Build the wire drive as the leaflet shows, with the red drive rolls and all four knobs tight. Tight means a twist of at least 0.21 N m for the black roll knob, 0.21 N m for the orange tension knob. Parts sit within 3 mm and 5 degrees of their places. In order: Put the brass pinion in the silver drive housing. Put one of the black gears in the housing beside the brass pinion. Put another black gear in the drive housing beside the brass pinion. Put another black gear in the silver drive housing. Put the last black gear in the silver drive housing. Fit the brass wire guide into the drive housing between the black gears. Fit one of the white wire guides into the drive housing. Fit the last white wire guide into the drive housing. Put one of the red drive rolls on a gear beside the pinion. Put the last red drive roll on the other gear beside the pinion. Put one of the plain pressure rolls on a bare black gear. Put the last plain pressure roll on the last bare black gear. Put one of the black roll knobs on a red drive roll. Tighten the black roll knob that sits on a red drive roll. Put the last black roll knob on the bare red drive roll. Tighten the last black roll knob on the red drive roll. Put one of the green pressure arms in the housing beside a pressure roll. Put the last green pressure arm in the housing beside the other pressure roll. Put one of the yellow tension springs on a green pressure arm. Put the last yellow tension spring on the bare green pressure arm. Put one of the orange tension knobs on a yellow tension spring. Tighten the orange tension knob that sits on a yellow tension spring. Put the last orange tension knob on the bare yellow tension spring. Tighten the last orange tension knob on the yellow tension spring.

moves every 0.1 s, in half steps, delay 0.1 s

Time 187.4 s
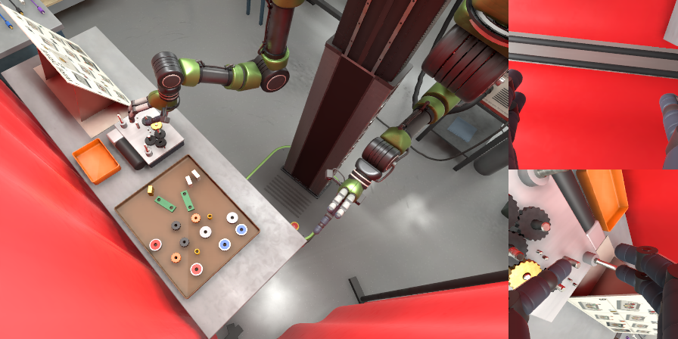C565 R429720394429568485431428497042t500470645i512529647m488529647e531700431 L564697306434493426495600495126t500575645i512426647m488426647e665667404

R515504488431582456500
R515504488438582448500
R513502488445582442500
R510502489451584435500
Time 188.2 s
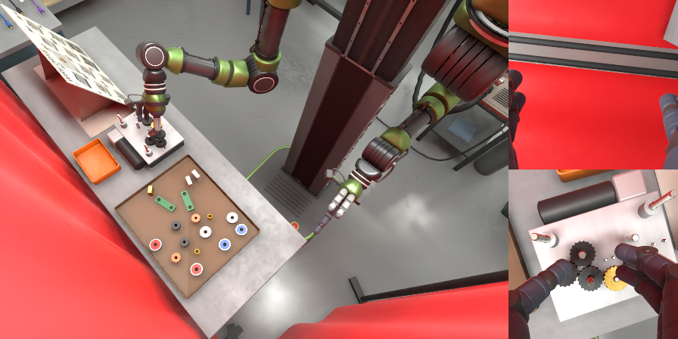C565 R434722390472595489461499592042t500470645i512529647m488529647e521699429 L564697306434493426495600495126t500575645i512426647m488426647e665667404

R512504490489596436500
R513504488491600442500
R513504488495604449500
R515506488498606459500
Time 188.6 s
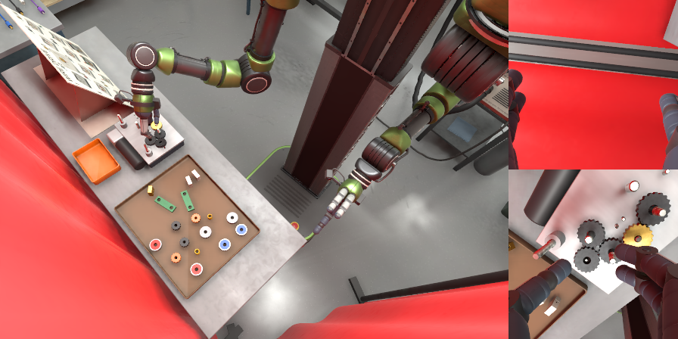C565 R436723388503599489520510597042t500470645i512529647m488529647e517699428 L564697306434493426495600495126t500575645i512426647m488426647e665667404

R517508489500604466500
R515516493499586478500
R511522493500564487500
R508520496499536496500
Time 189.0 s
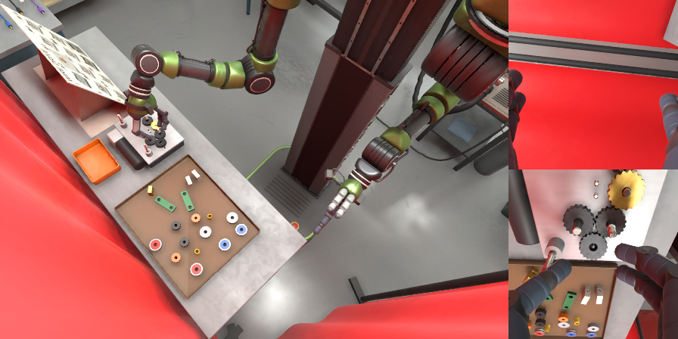C565 R439725386514597483572502570042t500470645i512529647m488529647e523699429 L564697306434493426495600495126t500575645i512426647m488426647e665667404

hold
hold
hold
R501512498500504500500
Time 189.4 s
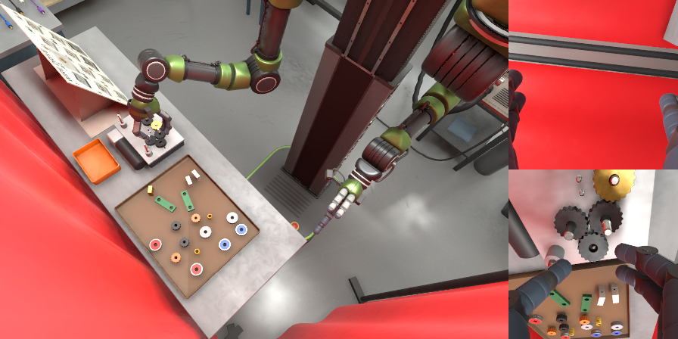C565 R439727386514597481579501561042t500470645i512529647m488529647e524699429 L564697306434493426495600495126t500575645i512426647m488426647e665667404

R503526497500508500500
R504534495500510500500
R506534496500508500500
R504530495500506500500
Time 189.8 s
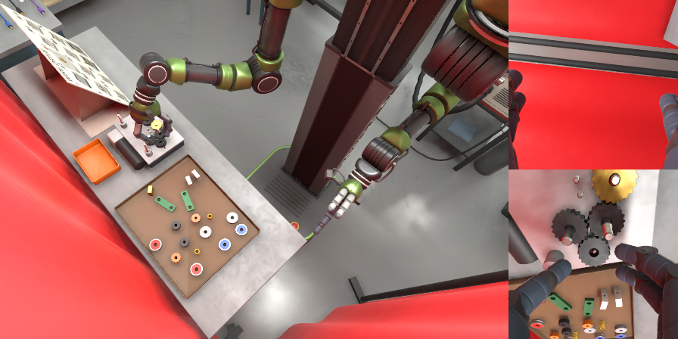C565 R440731385513597481581501558042t500470645i512529647m488529647e527700430 L564697306434493426495600495126t500575645i512426647m488426647e665667404

R504528495500504500500
R504524495
R504518495
R503510497
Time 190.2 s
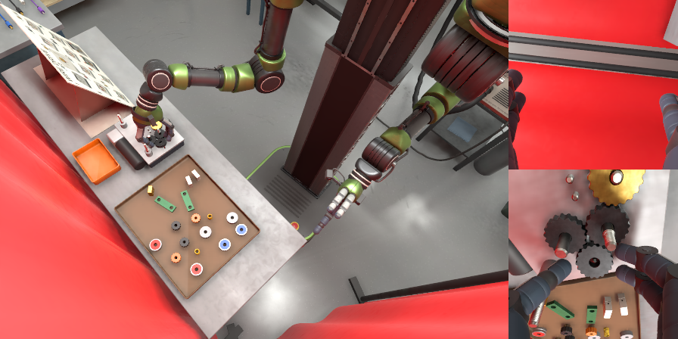C565 R440736384513597481583500556042t500470645i512529647m488529647e528700430 L564697306434493426495600495126t500575645i512426647m488426647e665667404

hold
hold
R500502500t500504500i500496500m500496500
Rt500505500i500495500m500495500
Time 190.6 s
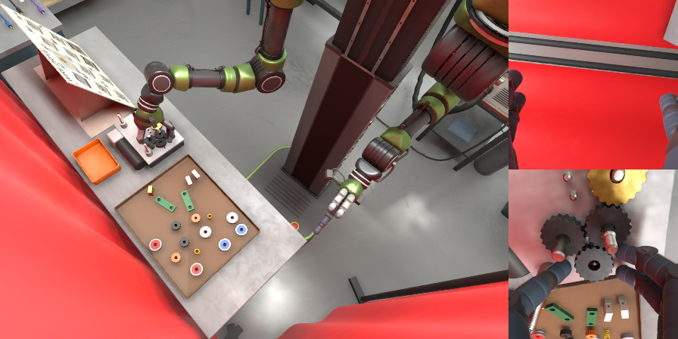C565 R440736384513597481583500556041t500471645i512528646m488529647e528700430 L564697306434493426495600495126t500575645i512426647m488426647e665667404

Rm500495500
Rt500505500i500495500m500495500
Rt500505500i500496500m500495500
Ri500496500m500495500
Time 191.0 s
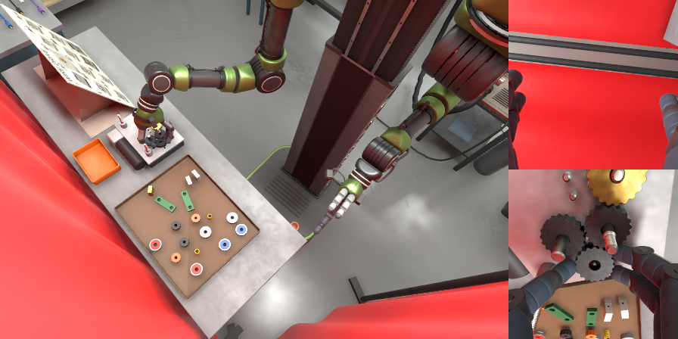C565 R440736384513597481583500556031t500476645i512525646m488523647e528700430 L564697306434493426495600495126t500575645i512426647m488426647e665667404

Rt500501500i500501500m500499500
Rt500503499i500498500m500497499
Rt500507498i500495499m500494498
Rt500509497i500493498m500492497
R500500500
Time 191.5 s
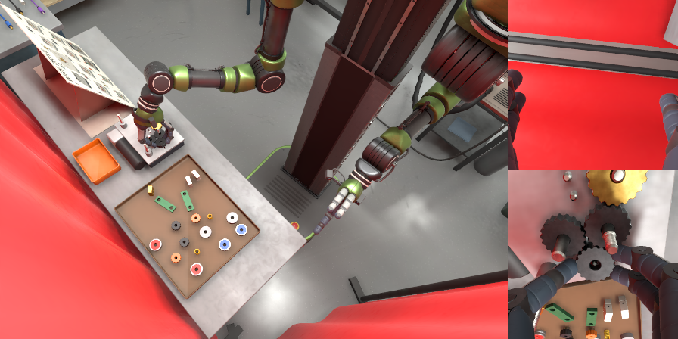C565 R440736384513597481583500556029t500477645i512524646m488523647e528700430 L564697306434493426495600495126t500575645i512426647m488426647e665667404

R500492500m500492498
R500480500
R500460500503494503500t500505499i500496500m500494499
R500446500508484507500
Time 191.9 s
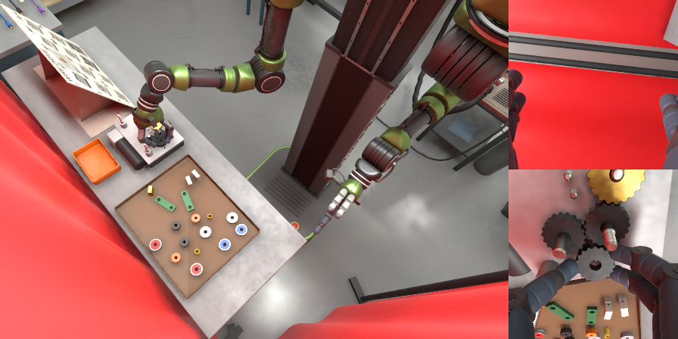C565 R440734384513597481582500557029t500478645i512524646m488523647e528700430 L564697306434493426495600495126t500575645i512426647m488426647e665667404

R497438501510456512500
R494442506510428519500t500507498i500495499m500493498
R488460510506404524500t500508498
R484478513502392529500t500509497i500494498m500492497
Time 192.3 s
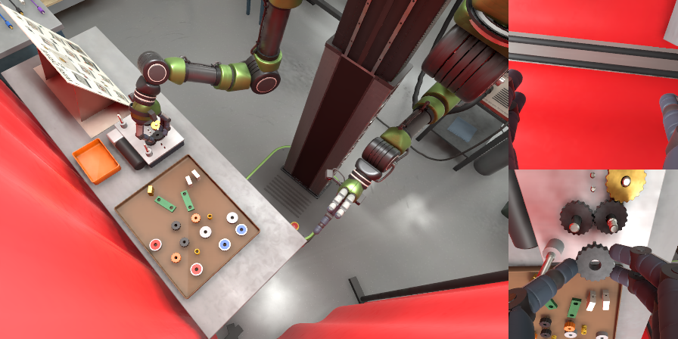C565 R439724385507599490557504582029t500477645i512524647m488522647e522699428 L564697306434493426495600495126t500575645i512426647m488426647e665667404

R484494513502388535500
R486496514501390543500m500492498
R489500513504394553500
R489498513507398558500
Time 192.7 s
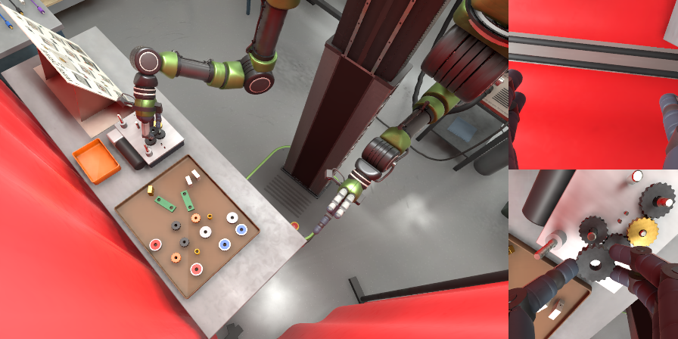C565 R436724387489599492494508599028t500478645i512524646m488523647e520699428 L564697306434493426495600495126t500575645i512426647m488426647e665667404

R489500513513402562500
R489500513519404564500
R489500513529406566500
R489500513536408564500
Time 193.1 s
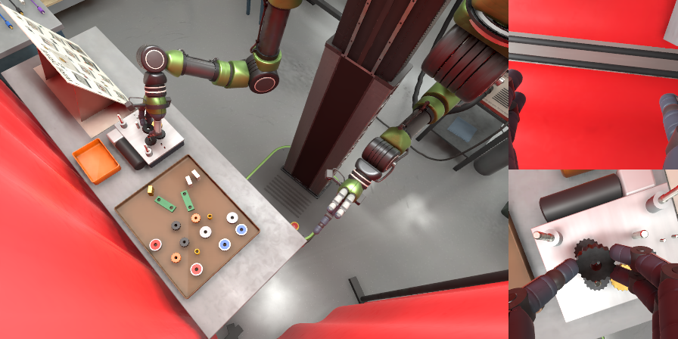C565 R433724390458590486441485579028t500478645i512524646m488523647e525700430 L564697306434493426495600495126t500575645i512426647m488426647e665667404

R486500514546410561500
R486500514554410556500
R484500513563412550500
R485500512569414544500
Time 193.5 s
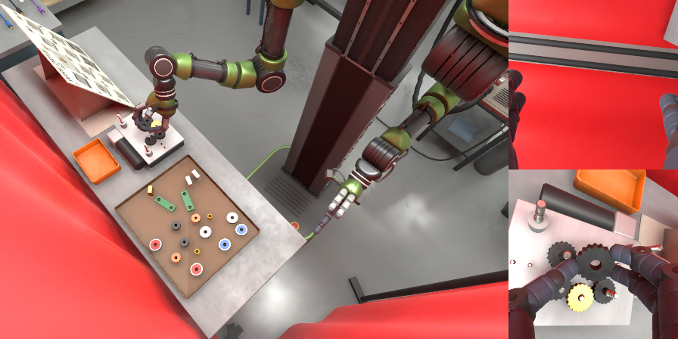C565 R430724392437576482423443529028t500478645i512524646m488523647e529700431 L564697306434493426495600495126t500575645i512426647m488426647e665667404

R484500513573414539500
R484498513576416532500
R484498515577416524500
R482498515579416516500
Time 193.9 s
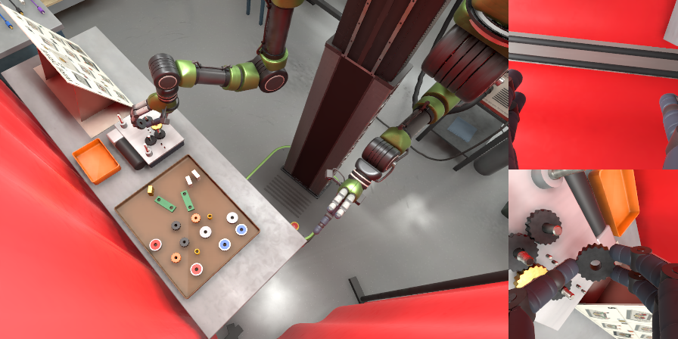C565 R427723394432570481439430463028t500478645i512524646m488523647e530700431 L564697306434493426495600495126t500575645i512426647m488426647e665667404

R480498514579414505500
R480496514580412497500
R481496512577410488500
R481496512573408480500
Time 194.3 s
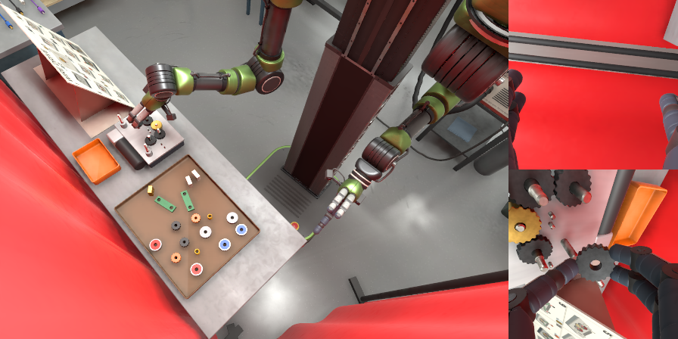C565 R424723397442579481474460412028t500478645i512524646m488523647e525699428 L564697306434493426495600495126t500575645i512426647m488426647e665667404

R481496512565410466500
R481496512559412454500
R479496510549416441500
R480500508543420435500
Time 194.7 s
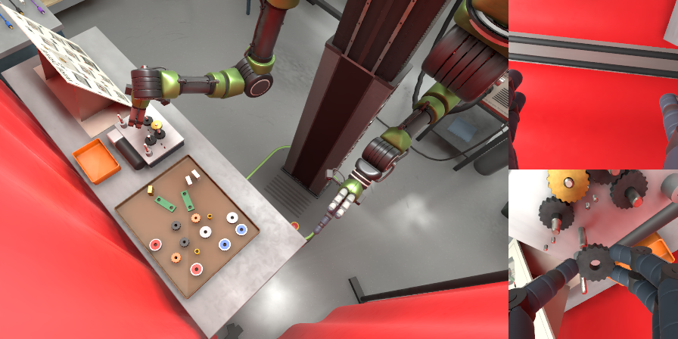C565 R421723399472595490520495402028t500478645i512524646m488523647e513698423 L564697306434493426495600495126t500575645i512426647m488426647e665667404

R485512507531436445500
R491524507518452462500
R498522506507472481500
R501512503
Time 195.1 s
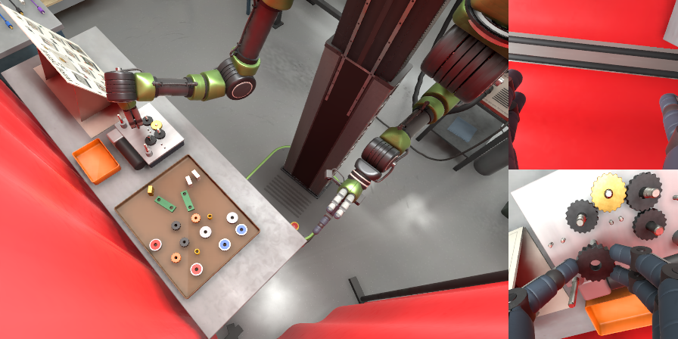C565 R419727400501600499550499413028t500478645i512524646m488523647e503695419 L564697306434493426495600495126t500575645i512426647m488426647e665667404

hold
hold
hold
R500502500501500498500
R498506499500500494500t500507498i500493498
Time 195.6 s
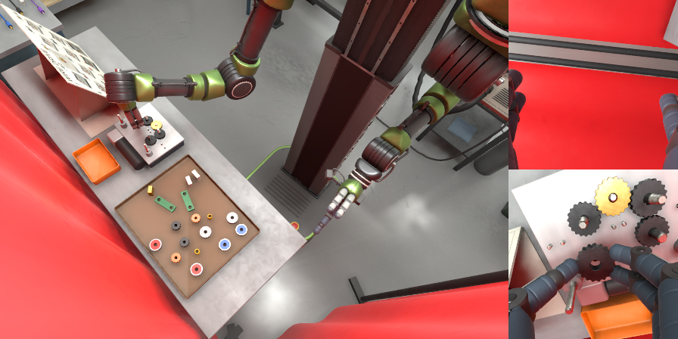C565 R419727400501600499551499414028t500478645i512524646m488523647e503695419 L564697306434493426495600495126t500575645i512426647m488426647e665667404

R500512500
R500514500
R502510501
hold
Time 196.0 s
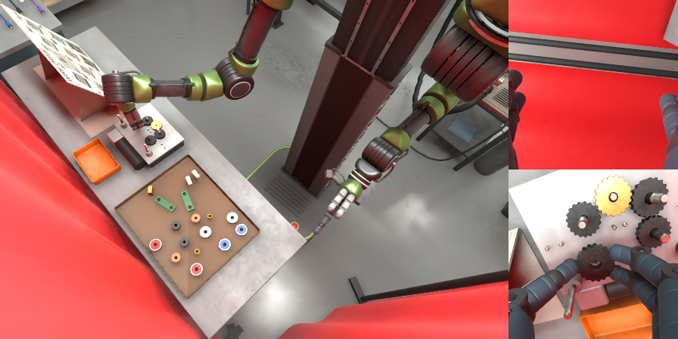C565 R419730400504600499551497414028t500478645i512523646m488522647e502695419 L564697306434493426495600495126t500575645i512426647m488426647e665667404

R502500501
hold
hold
R502514501
R502530501
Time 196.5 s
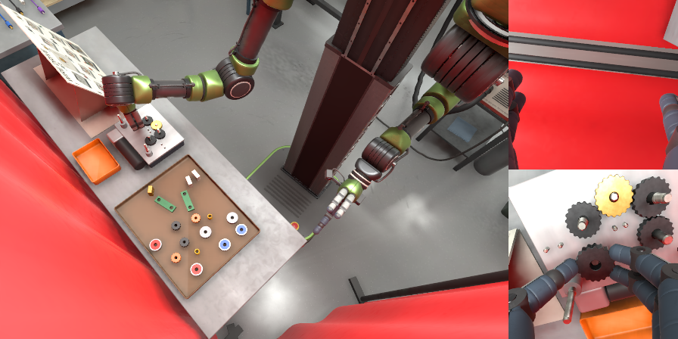C565 R419730400504600499551497414028t500478645i512523646m488522647e502695419 L564697306434493426495600495126t500575645i512426647m488426647e665667404

R502538501
R502534501
R502520501500500500500
hold
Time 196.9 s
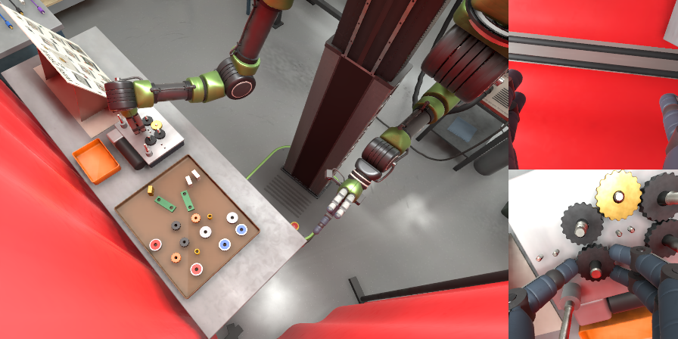C565 R419737400504600499551497414028t500478645i512523646m488522647e504695419 L564697306434493426495600495126t500575645i512426647m488426647e665667404

hold
hold
Rt500506499i500495499m500494498
Rt500502500i500498500m500498500
Rt500499500i500501500m500501500
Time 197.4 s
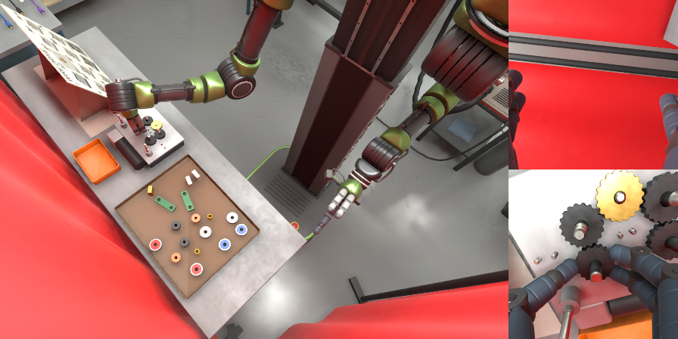C565 R419737400504600499551497414029t500477645i512523646m488522647e504695419 L564697306434493426495600495126t500575645i512426647m488426647e665667404

Rt500498500i500502500m500502500
R502500501t500497500i500504500m500503500
Rt500497500m500503500
Ri500502500
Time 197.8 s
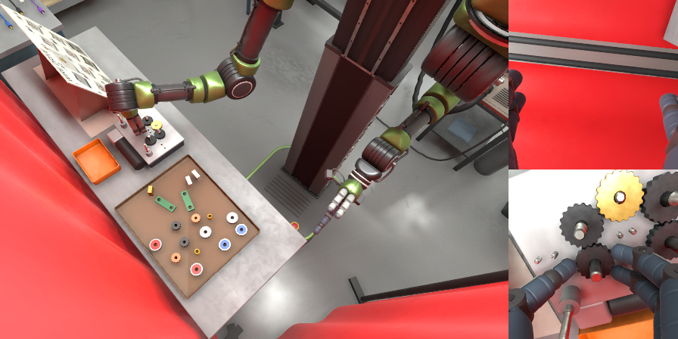C565 R419737400504600499551497414035t500474645i512527647m488525647e504695419 L564697306434493426495600495126t500575645i512426647m488426647e665667404

Ri500500499
Ri500499500
hold
Rt500499499
Rt500498499
hold
Rm500501500
R500494500t500500501
R500478500
R501454498
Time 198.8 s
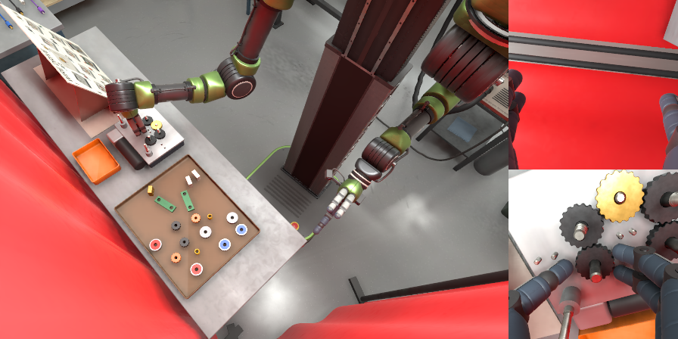C565 R419737400504600499551497414038t500472645i512526647m488527647e503695419 L564697306434493426495600495126t500575645i512426647m488426647e665667404

R505422493500496500500i500501500
R508402479500488500500
R519410447498470499500
R528436412498452499500
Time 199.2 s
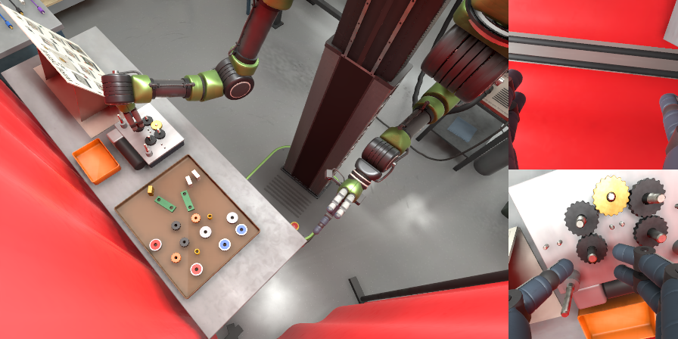C565 R419724398504600499554497416038t500472646i512527647m488527647e501694417 L564697306434493426495600495126t500575645i512426647m488426647e665667404

R537464386498438499500
R539482374496432499500m500500499
R541492370496430499500
R541494370494430498500
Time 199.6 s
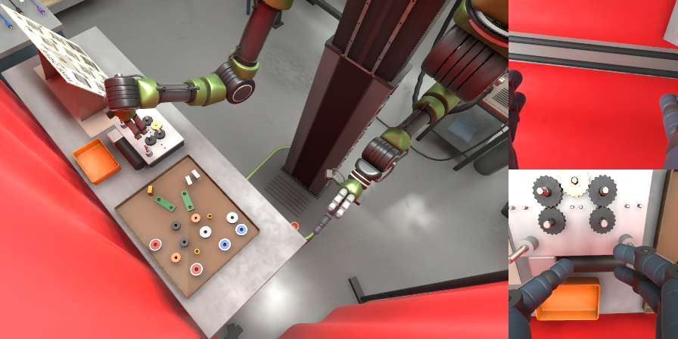C565 R425717379505600500580496441038t500472646i512527647m488527647e503694412 L564697306434493426495600495126t500575645i512426647m488426647e665667404

R541496370496430499500
R539498374494432498500
R535510385496438499500
R530526400496446499500
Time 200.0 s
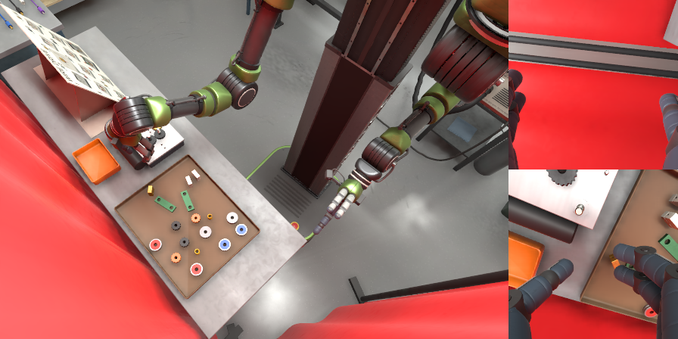C565 R432717356506600501597494478038t500472646i512527647m488527646e504693406 L564697306434493426495600495126t500575645i512426647m488426647e665667404

R522548429496460499500
R515560454496474499500
R508564479
R503556492
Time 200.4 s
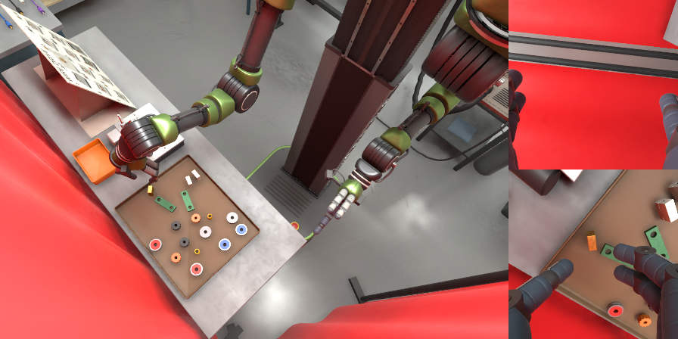C565 R436725344507600501600493502038t500472646i512527647m488527646e506693405 L564697306434493426495600495126t500575645i512426647m488426647e665667404

R502538501
hold
hold
hold
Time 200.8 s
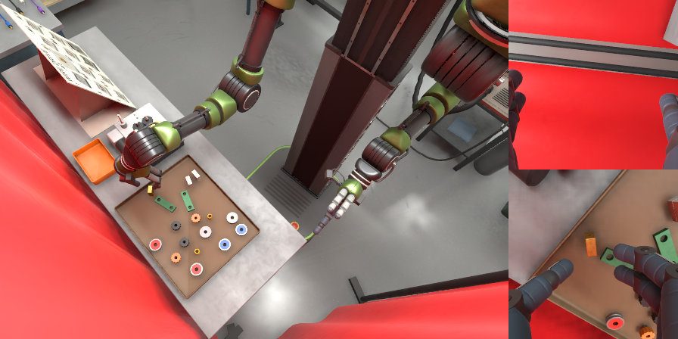C565 R436731343507600500600493502038t500472646i512527647m488527646e507693406 L564697306434493426495600495126t500575645i512426647m488426647e665667404

hold
hold
R501510503t500504500i500496500m500496500
R501520503500498500500t500505500i500495500
R501530503t500505500i500495500m500496500
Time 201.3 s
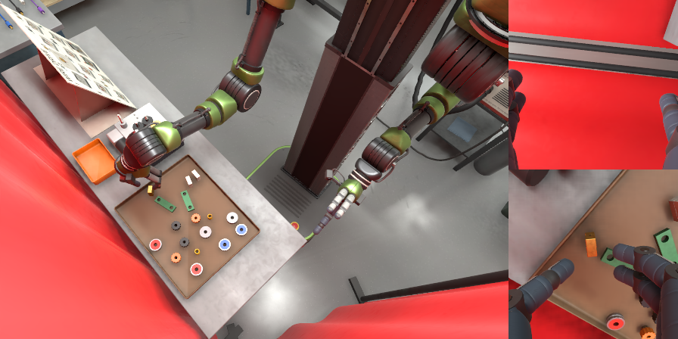C565 R436733343507600500600493503033t500475646i512525647m488525646e507693406 L564697306434493426495600495126t500575645i512426647m488426647e665667404

R502532501t500505500i500495500m500496500
R502536501t500503500m500496500
R502540501i500499500m500499500
R501540503t500505498i500496499m500497499
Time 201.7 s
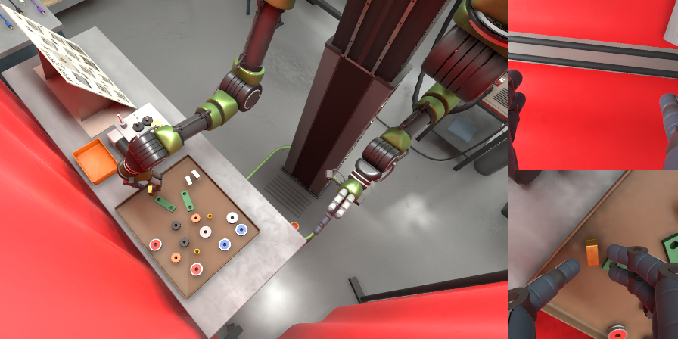C565 R436739343507600500600493503025t500479645i512520647m488521646e507694407 L564697306434493426495600495126t500575645i512426647m488426647e665667404

R501534503t500501500i500499500m500500501
R501520503t500504499i500497499m500497500
Rt500498501i500501501m500499501
Rm500499500
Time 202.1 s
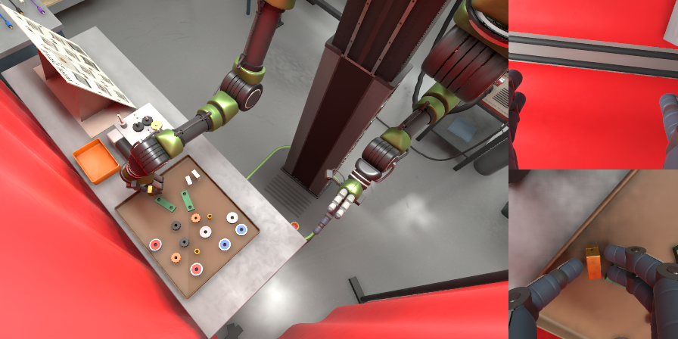C565 R436744344507600500600493503020t500482645i512518646m488519646e508694407 L564697306434493426495600495126t500575645i512426647m488426647e665667404

R502500501
hold
Rt500504500i500495500m500496500
Rt500505500i500494500m500495500
Rt500505500i500494500m500495500
Rt500505500i500494500m500495500
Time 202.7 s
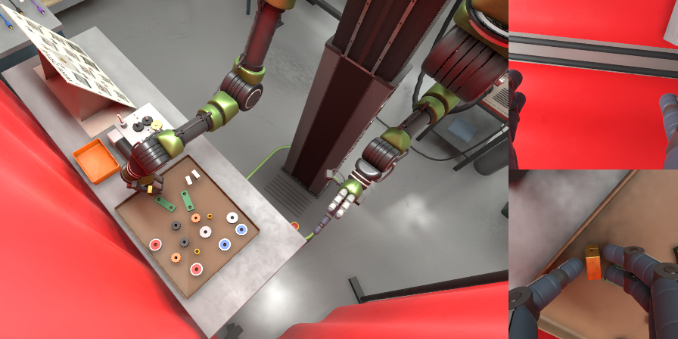C565 R436744343507600500600493503016t500484645i512516647m488516647e508694407 L564697306434493426495600495126t500575645i512426647m488426647e665667404

Rt500505500i500494499m500495500
Rt500503500i500496499m500495500
Rt500504498i500495498m500497499
Rt500513494i500489496m500491496
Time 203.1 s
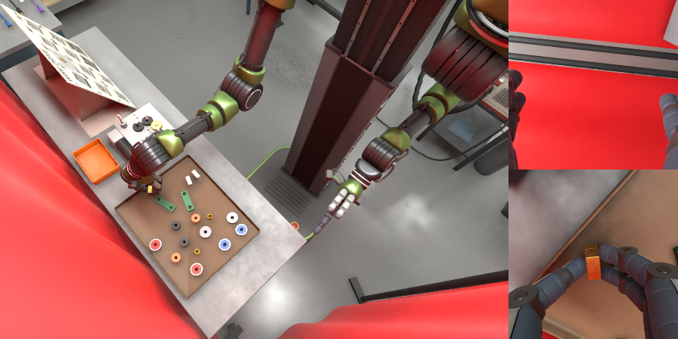C565 R436744343507600500600493503010t500486646i512513647m488513647e508694407 L564697306434493426495600495126t500575645i512426647m488426647e665667404

Rt500521489i500483492m500485492
Rt500523488i500481491m500483491
R502494501m500483492
R502482501t500521489
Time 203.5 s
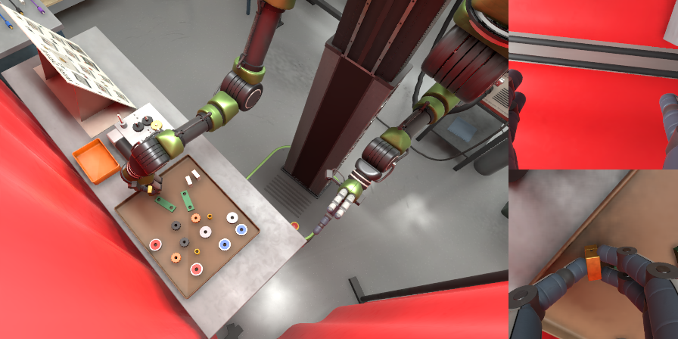C565 R436744343507600500600493503007t500488645i512512647m488512646e508694407 L564697306434493426495600495126t500575645i512426647m488426647e665667404

R502464501
R501432503
R501404503500504500500
R500386511497524503500
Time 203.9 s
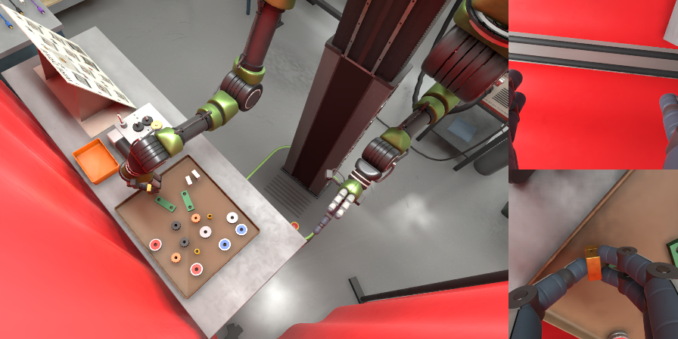C565 R436737343507600500600493503007t500488644i512512647m488512646e507694406 L564697306434493426495600495126t500575645i512426647m488426647e665667404

R499388519492550505500
R500416530481580512500
R500450536470598517500
R501480543463608519500
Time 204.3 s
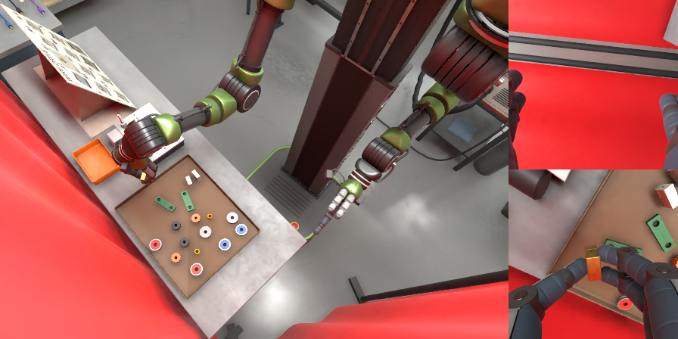C565 R436720346501600492596497472007t500488644i512512647m488512646e507694407 L564697306434493426495600495126t500575645i512426647m488426647e665667404

R501492543455610518500
R499498542449608518500
R499498542443606516500
R499498542436602511500
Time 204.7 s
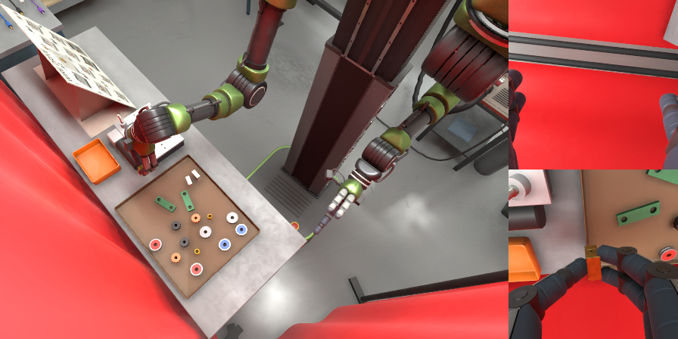C565 R435718353478593471561490421007t500488644i512512647m488512646e514697414 L564697306434493426495600495126t500575645i512426647m488426647e665667404

R499498542432600505500
R498500540430598498500
R498498542429598489500
R498498542428596480500
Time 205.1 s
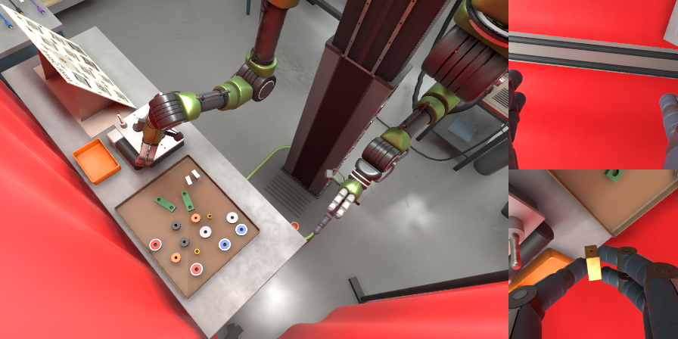C565 R434718359453577457508456411007t500488644i512512647m488512646e521699423 L564697306434493426495600495126t500575645i512426647m488426647e665667404

R498498542429594474500
R496498541428592470500
R496496539429592466500
R496496541431592460500
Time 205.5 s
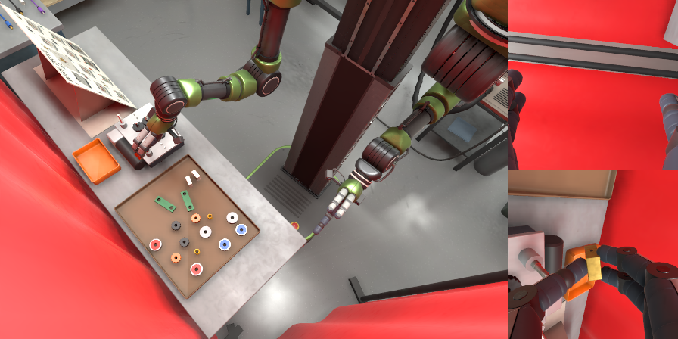C565 R433717366439567457457427447007t500488644i512512647m488512646e525699428 L564697306434493426495600495126t500575645i512426647m488426647e665667404

R496494541435592455500
R496494541442592449500
R495494538446594444500
R493494536451594442500
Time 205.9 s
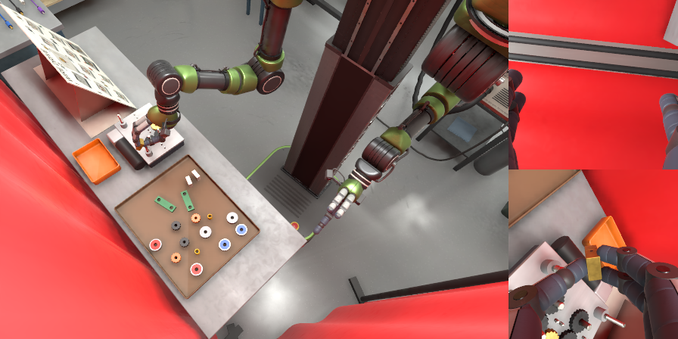C565 R432716374436569467425435509007t500488644i512512647m488512646e526700429 L564697306434493426495600495126t500575645i512426647m488426647e665667404

R493494536455596441500
R493494536464598442500
R493494536469600440500
R493494536477602441500
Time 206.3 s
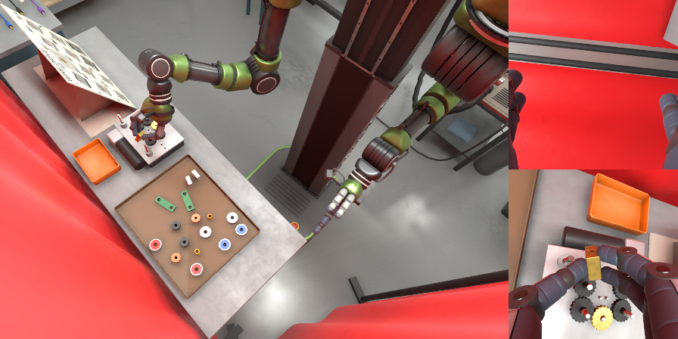C565 R431716380448583482431471566007t500488644i512512647m488512646e522699428 L564697306434493426495600495126t500575645i512426647m488426647e665667404

R491494535483604441500
R491494535488606445500
R491494535491610450500
R493496536495614456500
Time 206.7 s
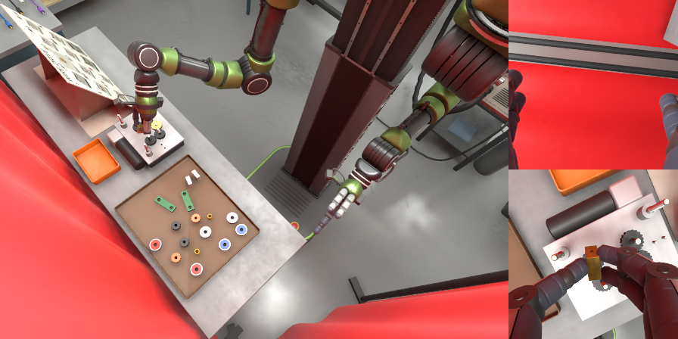C565 R430715387474596498478496598007t500488644i512512647m488512646e515698426 L564697306434493426495600495126t500575645i512426647m488426647e665667404

R493498536497614461500
R493506536499614468500
R494520534500610477500
R496544528501588485500
